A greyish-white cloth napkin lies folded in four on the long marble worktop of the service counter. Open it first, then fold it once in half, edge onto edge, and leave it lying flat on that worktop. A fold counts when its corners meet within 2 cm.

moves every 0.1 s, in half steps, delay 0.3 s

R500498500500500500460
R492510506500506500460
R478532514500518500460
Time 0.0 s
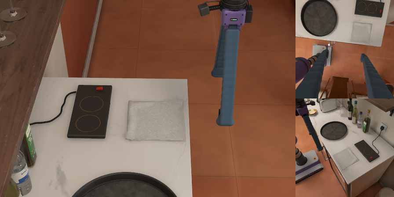C542 R555740514500600500502500600190e597583429

R465548520500526500460
R459554525500530500460
R459556525500532500460
R458558528501532502460
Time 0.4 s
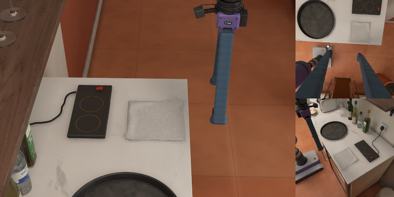C542 R551745516500600500511500599143e595585432

R457558526501532502463
R459556525504532502500
R459556525504532502500
R459554525502532503500
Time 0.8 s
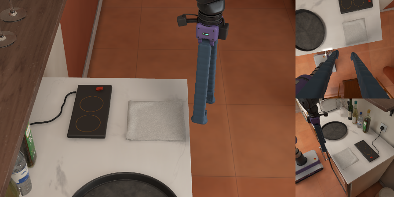C542 R542759522501600499535501594061e586594442

R458556528501532502500
R458558528501532502500
R460554524504526502500
R464548521504520502500
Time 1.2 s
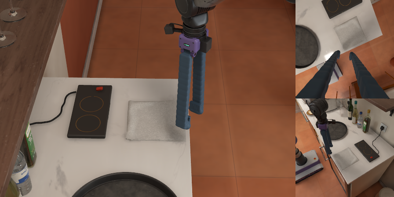C542 R532771527501600499557500582057e578604450

R476532515502512503500
R490512507
hold
hold
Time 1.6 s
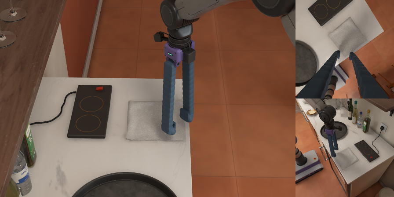C542 R523783532501600499572500570057e570615458

hold
R502498499500500500500
R502504499500500500477
R501532502
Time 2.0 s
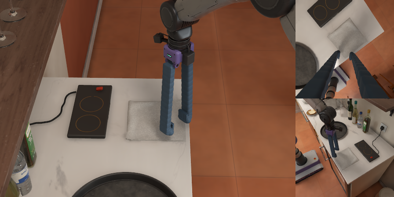C542 R523784533500600500572500569057e570616458

R501556502
R498550501
R500530500
R502514499
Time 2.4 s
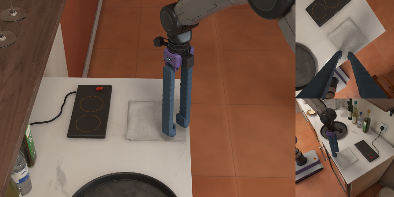C542 R523789533500600500572500569034e569618459

R502510499
hold
hold
R502506489
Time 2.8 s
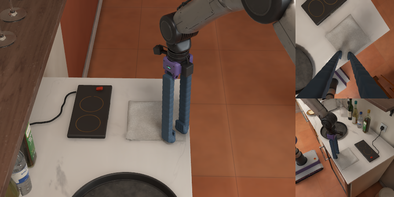C542 R522795533500600500572500569034e567622462

R501502477
R501502460
R500502448
R500502438
R498502432
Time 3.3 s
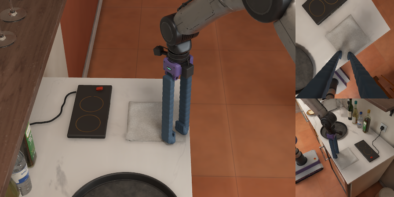C542 R522795531500600500572500569033e567620461

R499502430
R500502431
R498502432
R498502432
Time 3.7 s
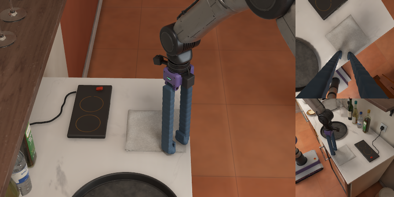C542 R522795519499600501572500569033e567614454

R499502437
R500502446
R501502460
R500500476
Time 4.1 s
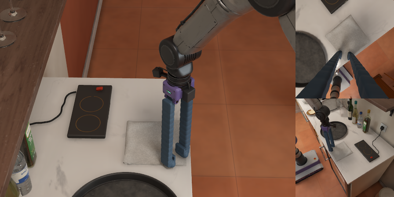C542 R522795504499600501572500569033e565608447

R501502487
hold
hold
hold
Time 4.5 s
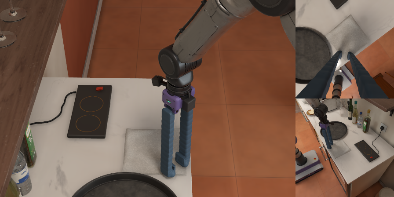C542 R521795496499600501572500569033e565605443

R503500498
R503498498
R502498499499500498490
R502498499500500500490
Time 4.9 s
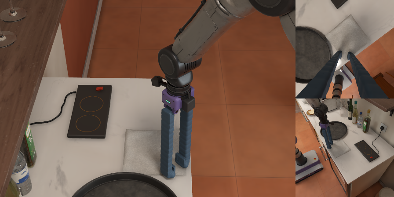C542 R521795496500600500572500569033e565605443

R500498500500500500490
R502498499500500500490
R500500500500500500490
R500498500500500500493
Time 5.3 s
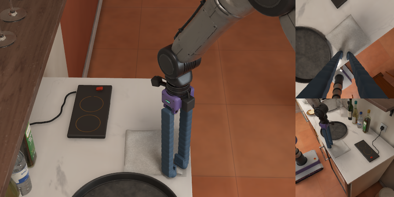C542 R521795495500600500572500569024e565605443

R503498500500500500495
hold
hold
hold
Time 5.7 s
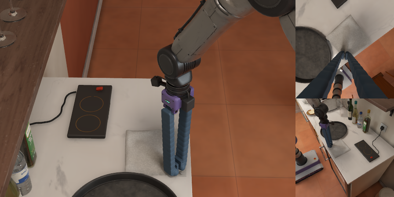C542 R521795495500600500572500569002e564605443

hold
hold
hold
hold
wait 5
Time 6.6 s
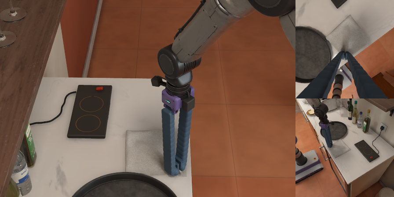C542 R521795495500600500572500569002e564605443

hold
hold
hold
hold
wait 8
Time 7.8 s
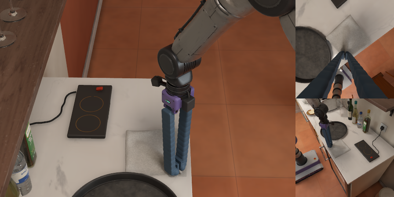C542 R521795495500600500572500569002e564605443

hold
hold
hold
hold
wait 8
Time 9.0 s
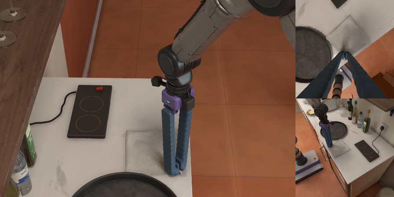C542 R521795495500600500572500569002e564605443

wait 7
R494492499
R483480500
R470464502
R459452505
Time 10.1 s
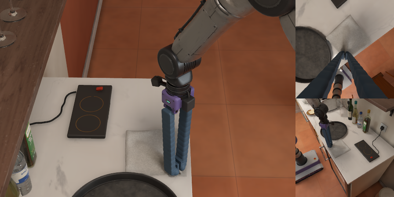C542 R521795495500600500572500569002e564605443

R465460503
R484480502
hold
hold
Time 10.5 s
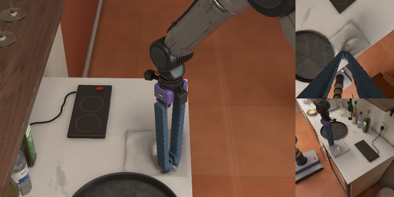C542 R515788496500600500572500569002e563604440

hold
hold
hold
R502494499
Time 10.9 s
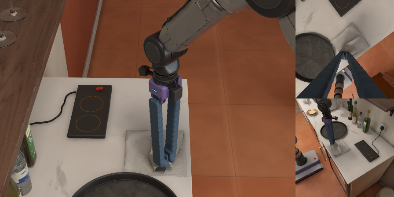C542 R513786496500600500572500569002e563604439

hold
hold
R501498502
hold
hold
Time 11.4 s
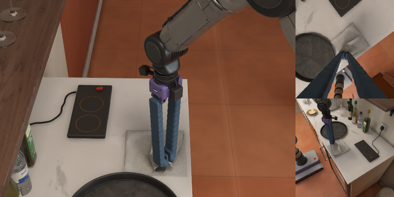C542 R513786496500600500572500569002e563603439

hold
hold
hold
hold
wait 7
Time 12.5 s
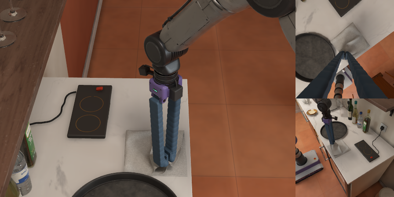C542 R513786496500600500572500569002e563603439

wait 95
R524516495
R544536493
R544534496
R530522498500500500538
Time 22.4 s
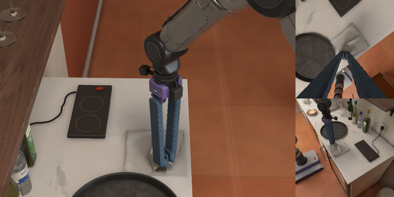C542 R513786496500600500572500569002e563603439

R516512498
hold
hold
hold
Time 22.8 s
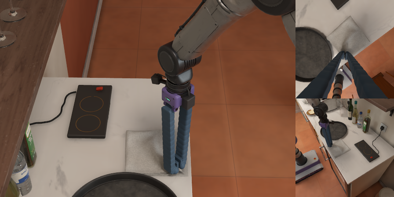C542 R521793495500600500572500569009e565604442

hold
R504500502500500500494
R505504506
hold
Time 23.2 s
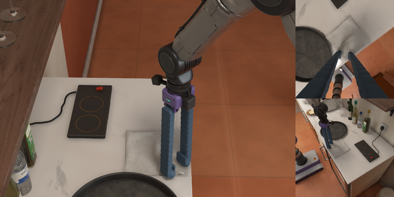C542 R522794495500600500572500569040e565605442

R501502502
hold
hold
hold
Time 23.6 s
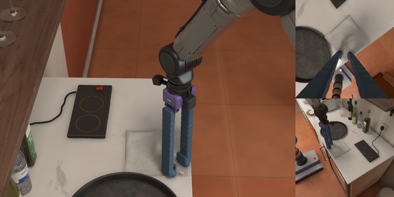C542 R522795496500600500572500569034e565605443

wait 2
R503498500500500500490
R502498499500500500490
R500498500500500500490
R500498500500500500491
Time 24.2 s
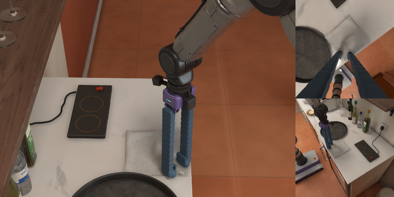C542 R522795496500600500572500569034e565605443

hold
hold
hold
hold
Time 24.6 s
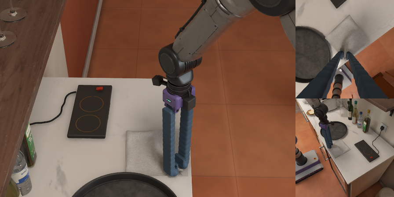C542 R522795496500600500572500569015e565605443

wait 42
R503498500500500500492
R503498500500500500492
R502498499500500500493
hold
hold
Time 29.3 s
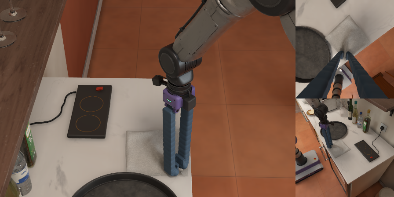C542 R522795496500600500572500569007e565605443

hold
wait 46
R491484501
R480472502
R468458503
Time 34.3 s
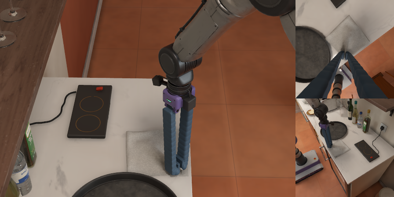C542 R522795496500600500572500569005e565605443

R464454504
R477468502
hold
hold
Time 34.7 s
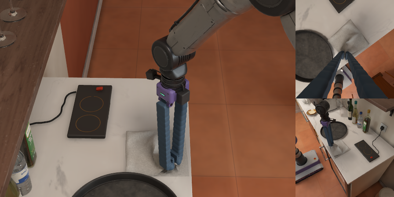C542 R517788497500600500572500569005e564604441

hold
R500496500
R503500500
R520520498
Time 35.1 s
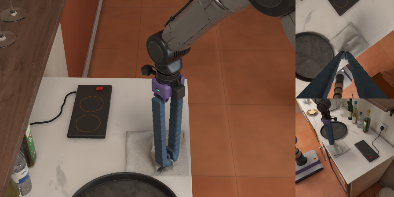C542 R515786497500600500572500569005e564603439

R536540496
R538538495501500502495
R528524495
R515510497
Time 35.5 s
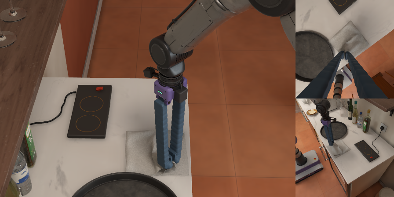C542 R518789496500600500572500569005e564604440

R506506501499500498520
hold
hold
hold
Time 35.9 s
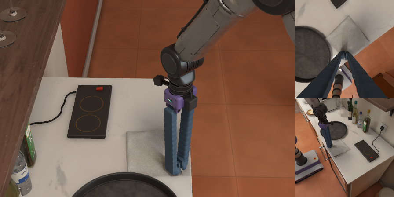C542 R522794496499600500572500569002e566605443

R502498499500500500526
hold
hold
hold
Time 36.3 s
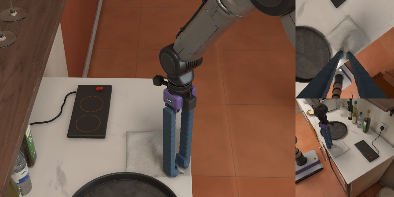C542 R522795496500600500572500569027e565605443

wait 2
R500494500
R500490503500500500496
R492490516
R485494531
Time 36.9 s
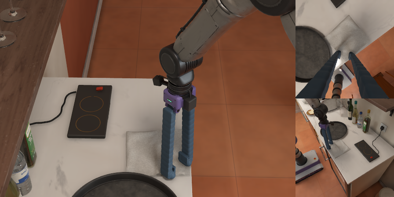C542 R522795496500600500572500569048e565605443

R488502524
R494504509
R500502500
hold
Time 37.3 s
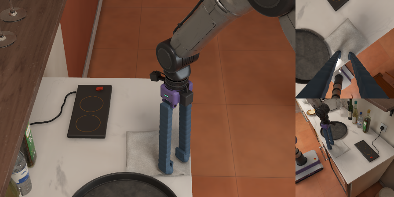C542 R520794500500600499572500569044e565607444

hold
hold
hold
hold
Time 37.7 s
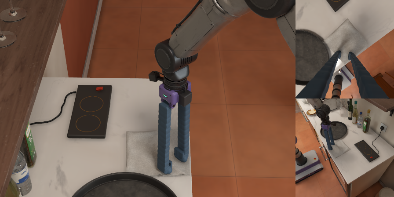C542 R520795500500600499572500569044e564608445

R502498499500500500490
R502498499500500500490
R502498499500500500490
R500498500500500500490
R501498502500500500490
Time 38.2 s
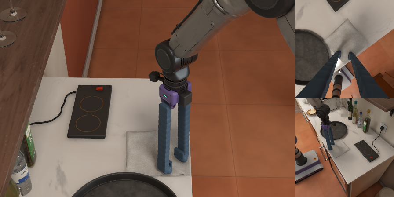C542 R520795500500600500572500569037e564608445

R503498500500500500490
R502498499501500502490
R502496499501500502497
hold
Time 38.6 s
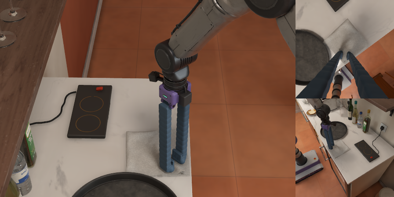C542 R520795500500600500572500569018e564608445

hold
hold
R500498500
hold
hold
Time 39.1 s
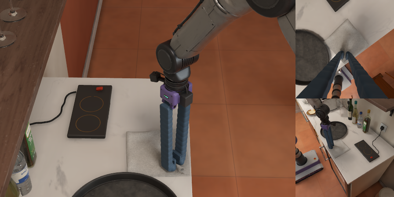C542 R520795500500600500572500569011e564607445

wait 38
R500494500
R501492502
hold
R502496499
R502496499500500500489
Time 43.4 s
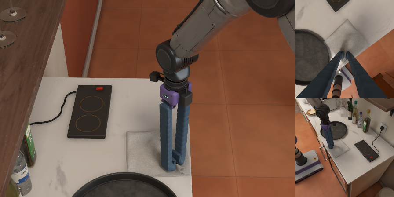C542 R520794500500600500572500569011e564607445

hold
hold
hold
hold
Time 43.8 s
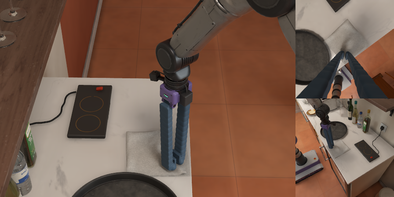C542 R520794500500600500572500569000e564607445

hold
R500496500
R490486500
R480472500
R473458500
R467454502
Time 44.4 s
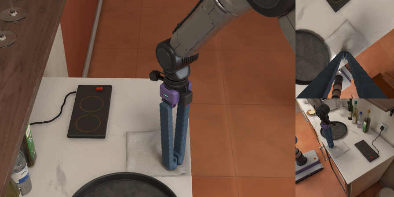C542 R519794500500600500572500569000e564607445

R478468501
hold
R501498502500500500500
R503498500
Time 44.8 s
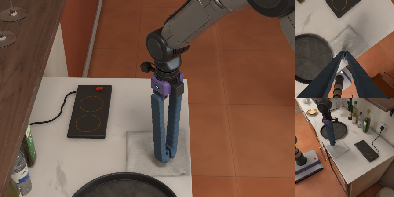C542 R513785500500600500572500569000e564605441

hold
R504500499500500500540
R520514498
R535530497500500500540
R536536496500500500522
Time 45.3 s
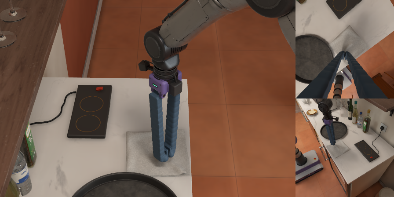C542 R513785500500600500572500569000e563605441

R529532496
R516520498
R507510500500500500500
hold
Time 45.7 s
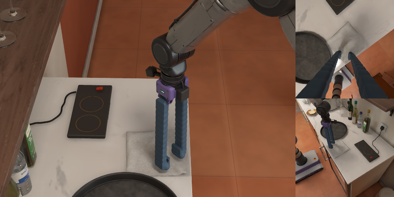C542 R519791500500600500572500569042e564606443

R500500500
hold
hold
hold
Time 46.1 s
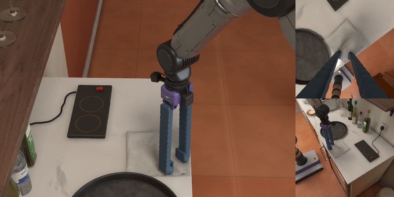C542 R521795500500600500572500569042e565607445

R500498500500500500490
R500498500500500500490
R502498499500500500490
R502496499500500500490
